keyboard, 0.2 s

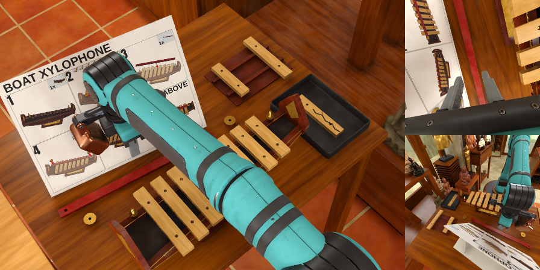R -216 1004 670, 1 100 0, 50 0 -87, 36. Camera 1140, -4 82 57, 100 5 0

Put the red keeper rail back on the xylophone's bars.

> f14 w1 j1
